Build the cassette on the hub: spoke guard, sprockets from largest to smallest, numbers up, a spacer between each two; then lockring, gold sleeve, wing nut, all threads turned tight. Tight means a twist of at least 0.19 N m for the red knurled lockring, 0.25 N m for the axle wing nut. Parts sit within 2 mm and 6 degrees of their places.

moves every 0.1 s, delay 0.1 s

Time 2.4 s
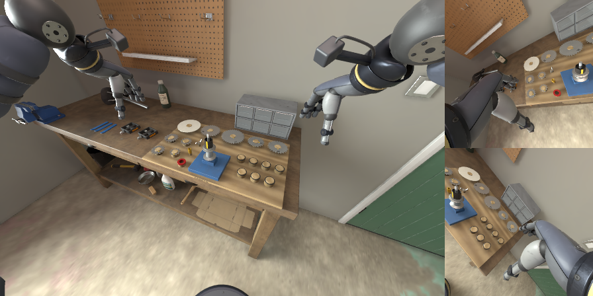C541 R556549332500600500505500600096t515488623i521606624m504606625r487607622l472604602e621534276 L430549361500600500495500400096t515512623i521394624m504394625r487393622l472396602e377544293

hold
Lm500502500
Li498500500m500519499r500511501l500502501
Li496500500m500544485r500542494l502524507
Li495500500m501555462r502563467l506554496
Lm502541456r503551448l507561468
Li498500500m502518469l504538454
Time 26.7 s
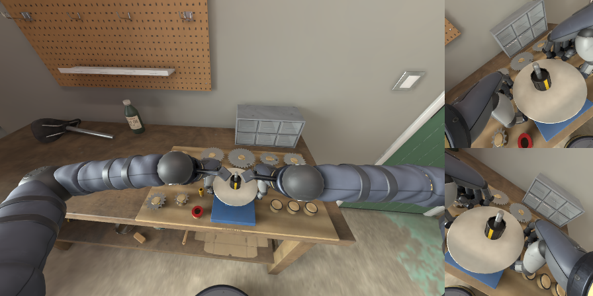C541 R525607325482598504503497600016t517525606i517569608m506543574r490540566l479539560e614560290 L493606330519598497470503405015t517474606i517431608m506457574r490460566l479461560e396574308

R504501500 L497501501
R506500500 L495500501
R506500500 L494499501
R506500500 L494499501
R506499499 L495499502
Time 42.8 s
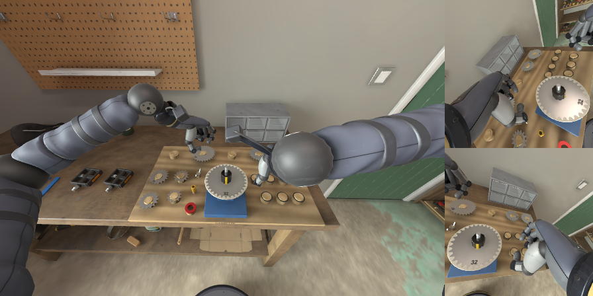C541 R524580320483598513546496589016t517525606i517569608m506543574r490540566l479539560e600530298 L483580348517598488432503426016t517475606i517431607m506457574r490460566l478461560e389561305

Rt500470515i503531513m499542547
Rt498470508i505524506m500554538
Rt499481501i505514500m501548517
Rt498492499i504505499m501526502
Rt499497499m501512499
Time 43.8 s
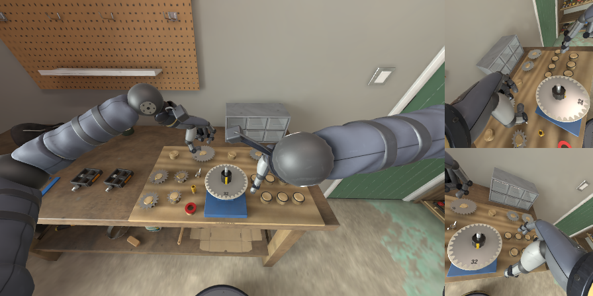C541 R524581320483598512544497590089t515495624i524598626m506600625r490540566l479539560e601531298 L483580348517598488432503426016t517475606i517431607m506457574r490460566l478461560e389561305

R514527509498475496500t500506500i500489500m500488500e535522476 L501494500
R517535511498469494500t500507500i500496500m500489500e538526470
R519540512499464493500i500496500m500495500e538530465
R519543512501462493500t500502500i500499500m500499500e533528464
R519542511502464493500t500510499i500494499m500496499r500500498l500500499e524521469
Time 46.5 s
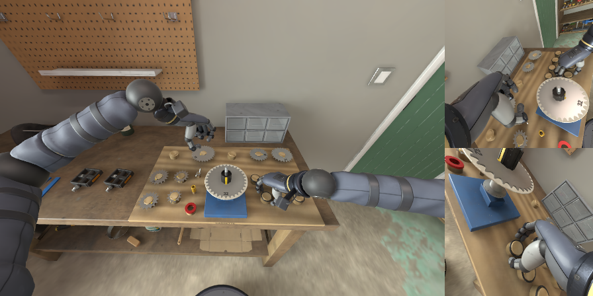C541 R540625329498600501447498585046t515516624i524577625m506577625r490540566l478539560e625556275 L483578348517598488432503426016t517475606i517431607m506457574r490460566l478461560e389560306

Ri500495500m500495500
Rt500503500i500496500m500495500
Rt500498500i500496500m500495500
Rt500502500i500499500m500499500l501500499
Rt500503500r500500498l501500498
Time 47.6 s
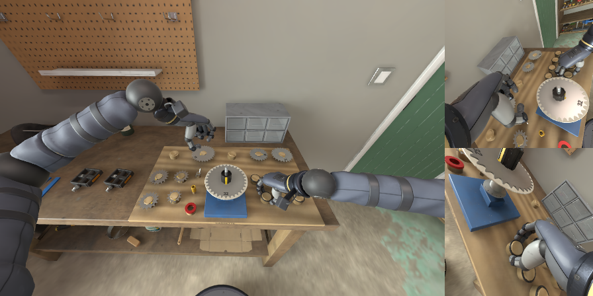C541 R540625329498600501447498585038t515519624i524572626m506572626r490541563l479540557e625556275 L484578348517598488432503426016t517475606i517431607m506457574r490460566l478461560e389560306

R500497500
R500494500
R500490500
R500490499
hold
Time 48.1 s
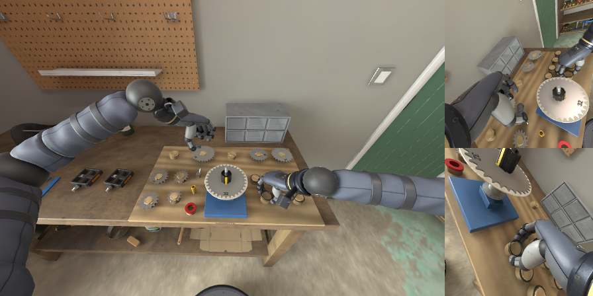C541 R540622329498600501447498585038t515519625i524572626m506572626r490541563l478540556e625554275 L483578348517598488432503426016t517475606i517431607m506457574r490460566l478461560e389560306

hold
hold
hold
hold
R498495500
R495489500
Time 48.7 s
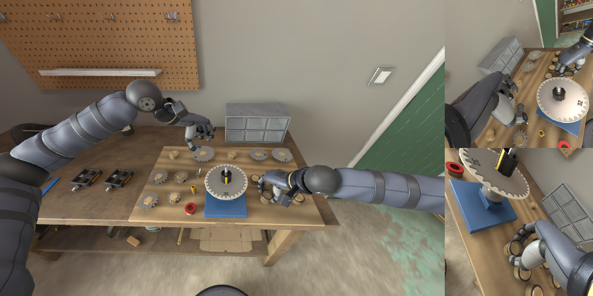C541 R540621329498600501447498585038t515519625i524572626m506572626r490541563l478540556e625554275 L484578348517598488432503426016t517475606i517431607m506457574r490460566l478461560e389560306

R488479501
R481470501
R473461501e485478521
R468455501e479473525
R466452501e476471525
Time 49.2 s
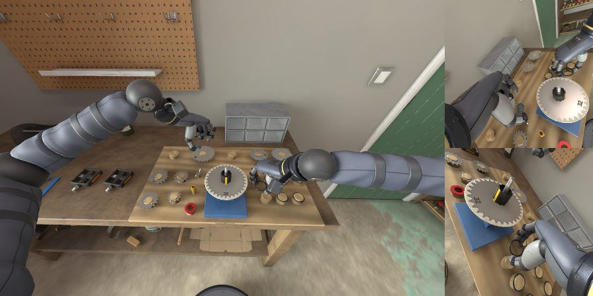C541 R530605330498600502447498585038t515519625i524572626m506572626r490541563l478540556e621548281 L483578348517598488432503426016t517475606i517431607m506457574r490460566l478461560e389560306

R465453500
R464456500
R464461501
R466473501
R469487501
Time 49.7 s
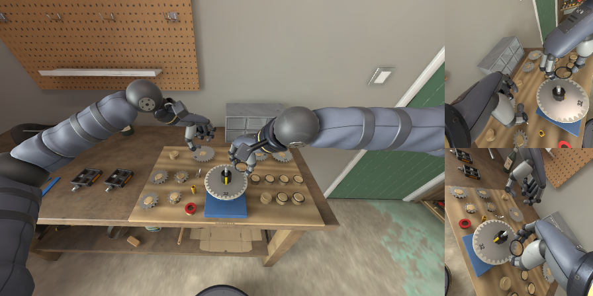C541 R511582330498600501447498585038t515519625i524572626m506572626r490541563l478540556e606533294 L484578348517598488432503426016t517475606i517431607m506457574r490460566l478461560e389560306

R476503501
R484515500501501500500
R492519500e492504507
R497517500
R500513500
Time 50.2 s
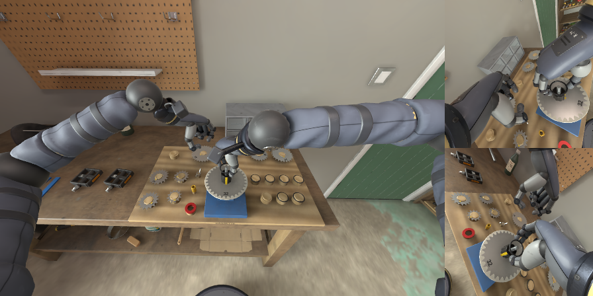C541 R501586331499600502448498585038t515519625i524572626m506572626r490541563l478540556e596531302 L484578348517598488432503426016t517475606i517431607m506457574r490460566l478461560e389560306

R500508500
R501504500
hold
hold
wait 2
R500501499
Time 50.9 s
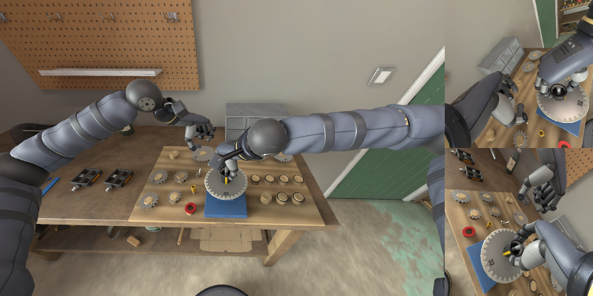C541 R501589331499600502448498585038t515519625i524572626m506572626r490541563l478540556e595533302 L484578348517598488432503426016t517475606i517431607m506457574r490460566l478461560e389560306

R500503498
R500503498
R500503499
R500503500
R500504500
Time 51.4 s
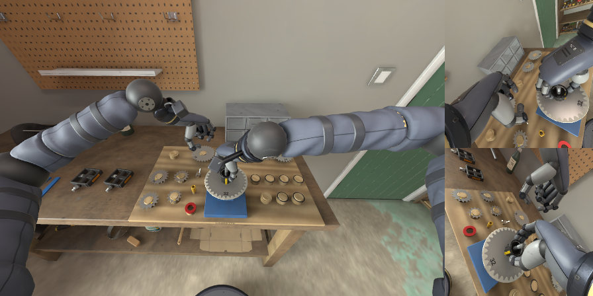C541 R501591330499600502448498585038t515519625i524572626m506572626r490541563l478540556e595534303 L484578348517598488432503426016t517475606i517431607m506457574r490460566l478461560e389560306

hold
hold
hold
hold
hold
R500502500
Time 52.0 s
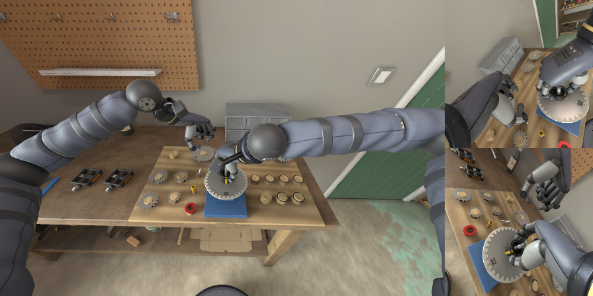C541 R501592330499600502448498585038t515519625i524572626m506572626r490541563l478540556e595534303 L484578348517598488432503426016t517475606i517431607m506457574r490460566l478461560e389560306

R500506500
R500510500
R500511500
R500510500
R500508499t501503500
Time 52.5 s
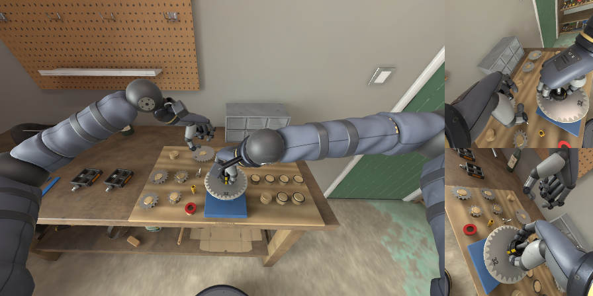C541 R501595331499600502448498585038t515519625i524572626m506572626r490541563l478540556e595536303 L484578348517598488432503426016t517475606i517431607m506457574r490460566l478461560e389560306

Rt500501500i500499500m500499500
Rt500499500i500501500m500501500
Rt500497500i500502500m500502500
Rt500496500i500504500m500504500
R500501500t500495500i500504500m500504500
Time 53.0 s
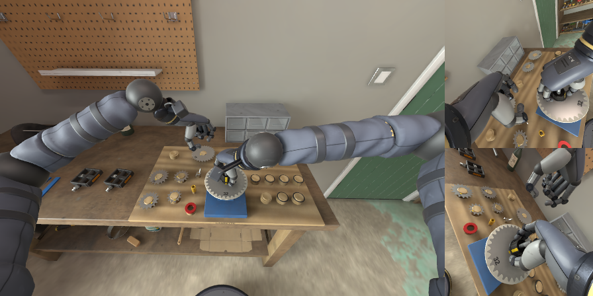C541 R501597330499600502448498585039t515519624i524573626m506573626r490541563l478540556e595537304 L484578348517598488432503426016t517475606i517431607m506457574r490460566l478461560e390560306

Rt500495500
Rt500495500
Rt500495500
hold
Rt500496501
hold
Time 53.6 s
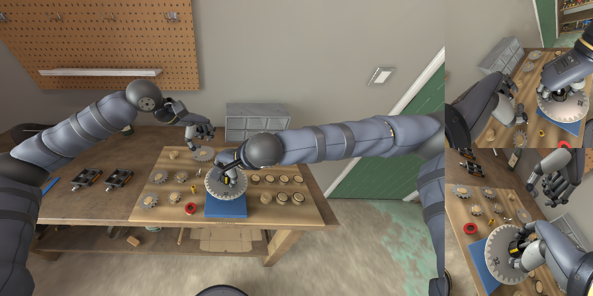C541 R501597331499600502448498585048t515514624i524577626m506577626r490541563l478540556e595537304 L484578348517598488432503426016t517475606i517431607m506457574r490460566l478461560e390560306

hold
Rt501497500
R500500500
R500492500
R500482500t500499500
R500469500t500503500i500501500m500501500r500500501l500500501
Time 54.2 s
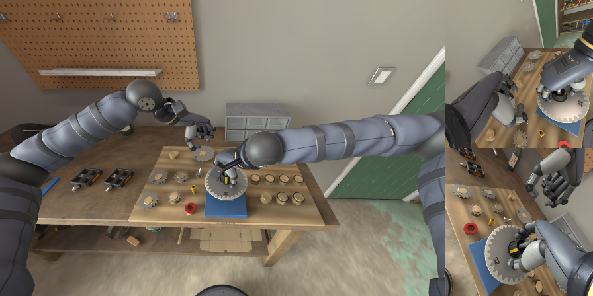C541 R501596330499600502448498585051t516511625i524577626m506577626r490541563l478540556e595537304 L483578348517598488432503426016t517475606i517431607m506457574r490460566l478461560e389560306

R500462499t499504500r500500502l500500502
R501466499t499504500l500499502
R500475500r500500502l500500501
R500487501l501500501
R500496500r500499501l501500501
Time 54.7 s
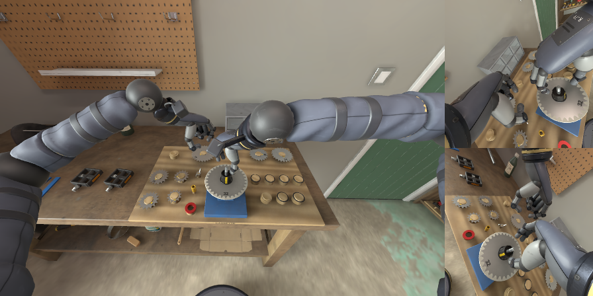C541 R501579331499600502448497585048t515515625i524578626m506578626r490541565l478539558e596528301 L484578348517598488432503426016t517475606i517431607m506457574r490460566l478461560e390560306

hold
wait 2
Ri499501500m500499499
Rt500494500i498508501m499488494
Rt500484501i495518501m499476480
Rt500477499i494520499m500471462
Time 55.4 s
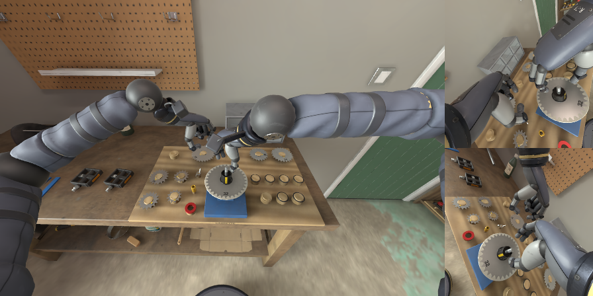C541 R501578330499600502448498585048t515514625i523580626m506575624r490540566l479539559e596528301 L484578348517598488432503426016t517475606i517431607m506457574r490460566l478461560e389560306

Rt501479498i494519497m501478461
Ri496511497m501490471
hold
Rm500499494
Rt500499500m500500498
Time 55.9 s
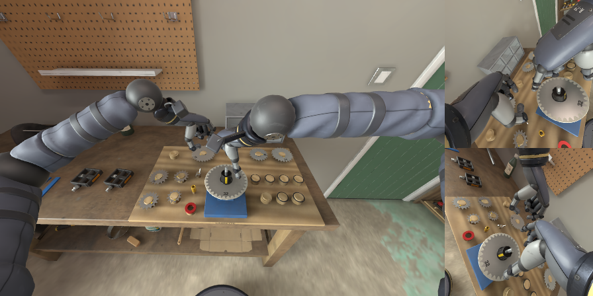C541 R501578330499600502448498585071t516489623i516605624m506543577r490540566l479539559e596528301 L484578348517598488432503426016t517475606i517431607m506457574r490460566l478461560e389560306

R500500500
hold
Rt499503501i499494502
R499497505499501501500t499511501i499484500 L498503504
R498493511499503501500t500513501i500484498e496494500 L495507509500499501500
R496493520499507501500t500512500i500489495 L491515518500496501500
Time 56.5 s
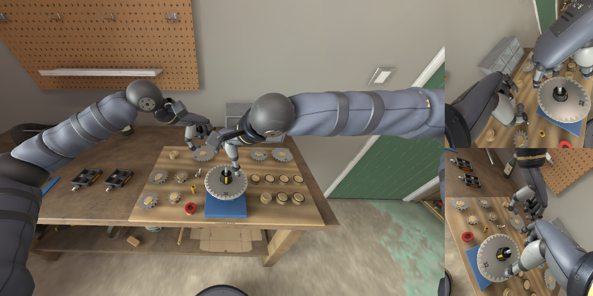C541 R501577332498600501449498586059t515495625i515593626m506543575r490540566l479539559e595528301 L483579349517598489432503426016t517475606i517431607m506457574r490460566l478461560e389560306

R495494529499510502500t501509497i501489485 L487522526500494500500
R494503536499512503500t500510490i501488485 L483528533500493500500
R493513541499513503500t500512483i501490488 L481532539501492501500
R492526542499514503500t500509485i501491496 L480534541501491501500e502509500
R493535541500514504500t501511491i501495499 L480534541501491500500
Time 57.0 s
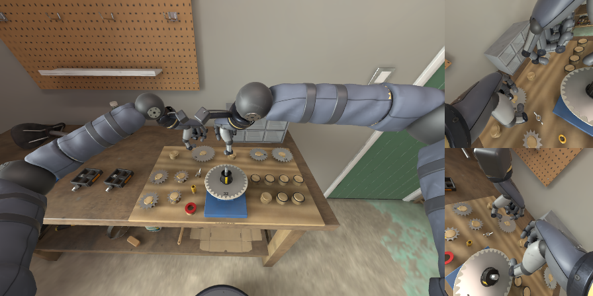C541 R498579350494600500467498594031t516514612i516575608m506543575r490540566l479539559e589528305 L475593366517598491442502419016t517475606i517431607m506457574r490460566l478461560e390566305

R493540540500513504500t501510497i500495500 L480533541501491500500
R493542540500513504500t500501500i500498500m500500499 L480534541501491501500
R493542540501514504500t500497500 L481534539501492501500
R493542540501514504500t500501500i500499500 L483534536501492501500
R493541538501513503500 L486531530501493501500
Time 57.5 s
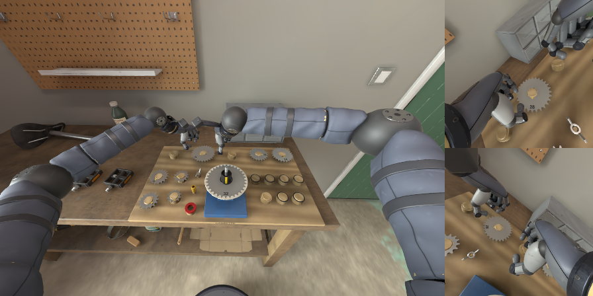C541 R494601372487599501493498600022t516519607i517569607m506543574r490540566l479539559e577542313 L464611388517598494456502410016t517475606i517431607m506457574r490460566l478461560e394572307

R494541535501512503500 L490526522501495500500
R495536528501510503500i500499500 L494518513
R496531520501507502500i500498500m500500499r500500499l500500499 L498512505501499500500
R498522512501504501500t500501500i500499500m500500501r500500501l500500501 L500506501
R499514505501502501500t501502500i500501500
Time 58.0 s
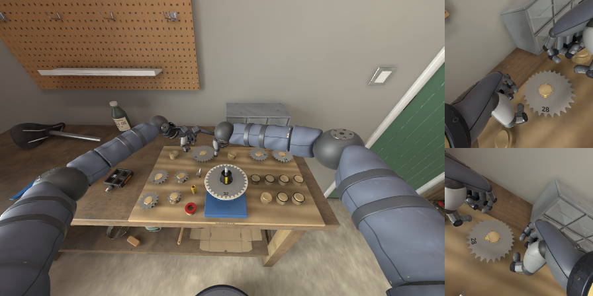C541 R492621388483598504510498599017t516523607i517568607m506543573r490540565l479539559e564555316 L461623397518598495461503408016t517475606i517431607m506457574r490460566l478461560e400576309

R500506501i500501500r500500501l500500501
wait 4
R500500500
hold
hold
hold
R500503500500501499500 L500504499
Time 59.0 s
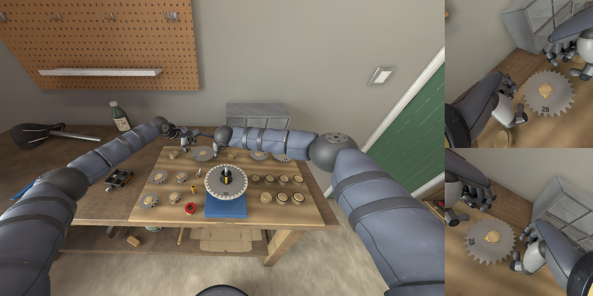C541 R492623389482598505512497599016t517525607i517569607m506543575r490540566l479539560e562558317 L461623397517598496461503408016t517475606i517431607m506457574r490460566l478461560e400577309

R501506500 L500509499500499500500
R501508500 L499510499
R501509500 L500509500
R501510500 L500509500e501500501
R501511500 L501511500
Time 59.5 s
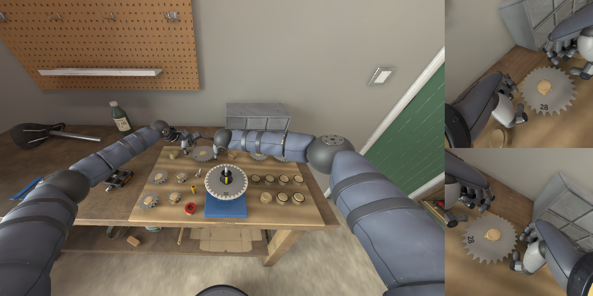C541 R492627389483598505512497599016t517525607i517569607m506543575r490540566l479539560e561560317 L461627397518598496462503408016t517475606i517431607m506457574r490460566l478461560e400579309

R500510500 L500510500
R500508500 L500508500
R500504500 L500504500
hold
R498500499501500502500 L502500499500500499500
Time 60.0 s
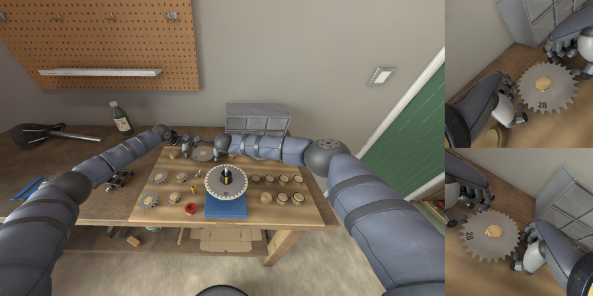C541 R492631389483598505512497599016t517525607i517569607m506543575r490540566l479539560e561562316 L460631397518598496462503407016t517475606i517431607m506457574r490460566l478461560e401580308

R496500500501500503500 L504500498499500498500
R495500500500500503500 L505500498499500497500
R495499501500500504500 L505499498499500496500
R495500501500500504500 L505500498498500496500
R496500500501500503500 L504500498499500497500
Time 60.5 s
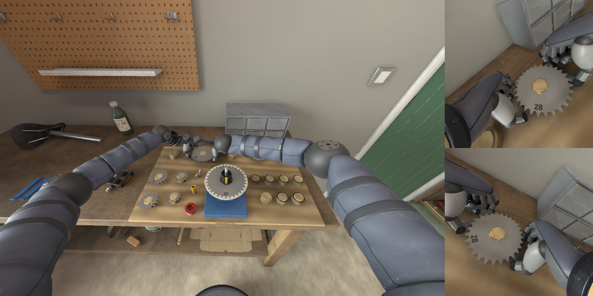C541 R489631389477597506513497599016t517525607i517569607m506543575r490540566l479539560e561563316 L463631396523597494462503407016t517475606i517431607m506457574r490460566l478461560e401581308

R497500500501500502500 L503499499499500498500
R498499500 L502499499
R499496500500500501500 L502496499
R499493500 L501494499
R500492500 L500492500
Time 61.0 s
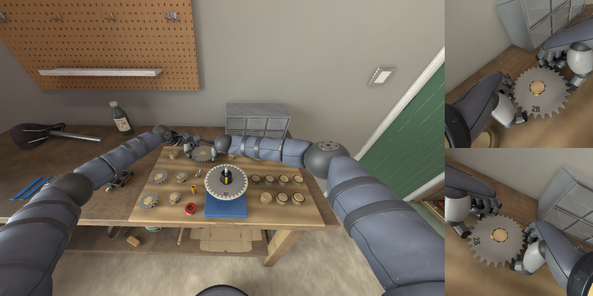C541 R488631389475597506513497599016t517525607i517569608m506543575r490540566l479539560e561564316 L464631395525597493462503407016t517475606i517431607m506457574r490460566l478461560e401581308

R500493499 L500493500t501500500
L500495500
R500498500
hold
hold
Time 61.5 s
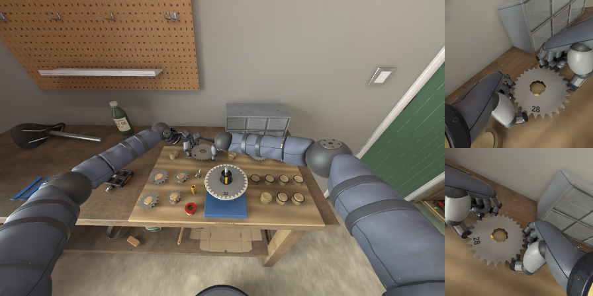C541 R488628389475597506513497599016t517525607i517569608m506543575r490540566l479539560e562563316 L464628395525597493462503407016t517475606i517431607m506457574r490460566l478461560e401580308

Rt500500499
Rt499500499
hold
Ri500499501
R500499499 L501499499
R502495497500499500500 L502495496500499500500
R504489494500497500500t500500501 L503490491500497500500
R506481489500495500500i500500499 L505481484500494500500t500499500
R508474485500492500500t501500501 L507473477500492500500
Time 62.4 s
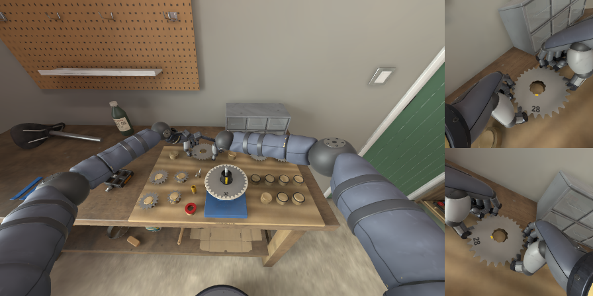C541 R489626388474597506511497599016t516525606i517568609m506543575r490540566l479539560e564561316 L465626394525597493464503407016t517475606i517431607m506457574r490460566l478461560e399579307

R510467481500490500500t501500500 L509466472500491500500
R512463478499489500500 L511463468500490500500
R513461477499488500500m500501500 L513461467500489500500
R512461477500488500500 L513461466500488500500e493485499
R512462477499488500500 L513462465499488500500t499500500e495483501
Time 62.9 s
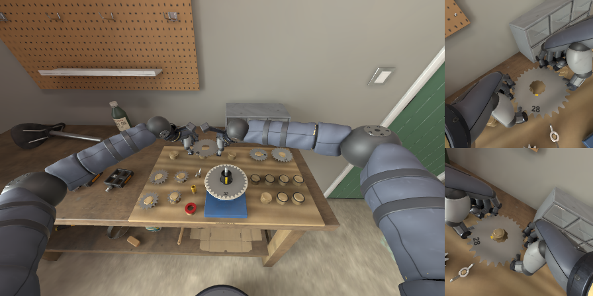C541 R494609378474596501493497600016t517525607i517568608m506543575r490540566l479539560e579550313 L469609379526597499482504402015t517474606i517431607m506457574r490460566l478461560e391574304

R512463476499487500500 L514464464499488500500i500501500
R512465475499487500500 L515465463499487500500
R512468474499487500500 L516468462499487500500
R512473473499486500500 L516474461499487500500t501500500
R512480473499486500500t501501499 L517480461499487501500
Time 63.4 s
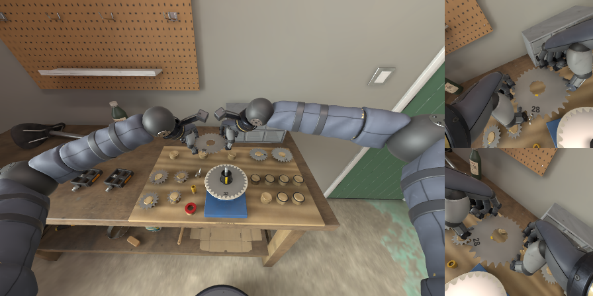C541 R500589364474596495470497595016t517525607i517568608m506544574r490540566l479539560e593541306 L476589359526596505506504400015t516474606i517431608m506457574r490460566l478461560e391566306

R512488473500486500500m500499500e520495486 L518488461499487501500e524489518
R511494473500486500500 L518494461499487501500e525484518
R511498473499486500500 L518498461499487501500e528476518
R510500473499486500500 L518500462499487500500t500501500e531472518
R509501476499488499500e509505493 L516501467499488500500e532475515
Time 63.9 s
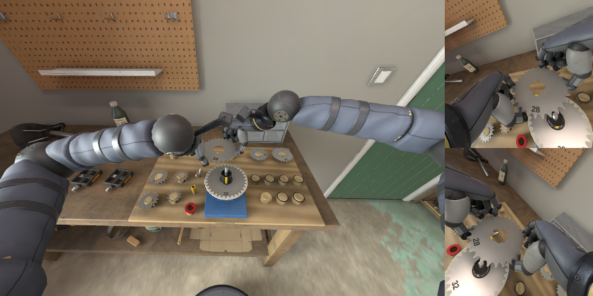C541 R507583349476596489446496584015t518526606i517568608m506543574r490540566l479539560e604539298 L485583338524596512531504405015t517475606i517432608m506457574r490460566l478461560e403558314

R507503481499490499500 L513503473499490501500e531478512
R504507487500493500500t499500500 L509507481499494501500e523482507
R502512492500496500500m500501500 L506512489499497501500e513488504
R501515496 L503516495499498501500t500499500e506489502
R500519499t500500501 L501519499m500499501e503490500
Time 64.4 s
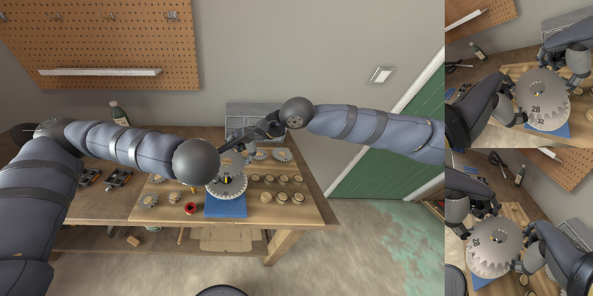C541 R510586340479597485433497574015t517526606i517568608m506543574r490540566l479539560e609543294 L490586325522596515546504411016t517475607i517432608m506457574r490460566l478461560e415548319

R500520500 L500519500e501491499
R500516500m500500501 L500516500e500490499
R500511499 L500511500e501491499
R499507499t501500500 L500507499e502492499
Li500499500
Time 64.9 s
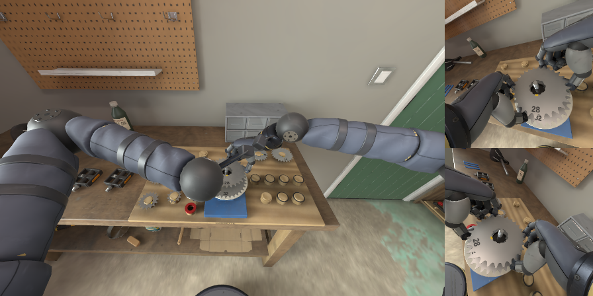C541 R510595339479597485433497574016t517525607i517568608m506544574r490540566l479539560e609547294 L490595325522596515547504412016t517475607i517432608m506456575r490460566l478461560e416543319

R500501500t501500499
R500500500m501500501 Lm500501500
hold
Li500501500
L500500500
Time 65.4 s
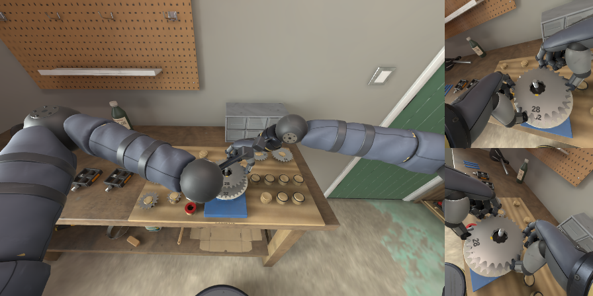C541 R510596339479597485433497574016t517525606i517568608m507543574r490540566l479539560e609547294 L490596325522596515546503412016t517474607i517431608m506456575r490460566l478461560e416541319

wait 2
R499501500 L500501501500501500500
R499502500500501500500m499500500 L499503502500502500500e497494498
R499503500 L499503501e498490498
R499504500 L500502500e501491499
R500505500t499500500 L500504500e501497500
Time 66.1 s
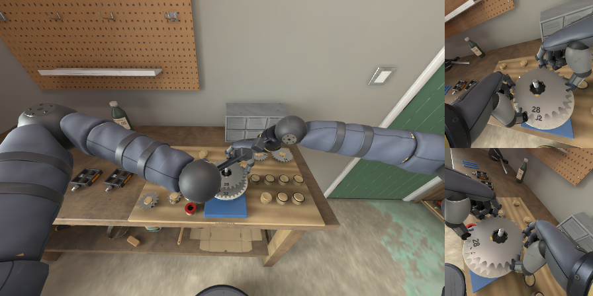C541 R510597339479597485434497575016t517525606i517568608m506543574r490540566l479539560e609547294 L490597325522596515545503411015t517474607i517432608m506457574r490460566l478461560e415540318

R500505499 L500505500e500502501
R500504499 L500504500m500499500e500503501
Le501500500
Rt501500500
Lt500501500
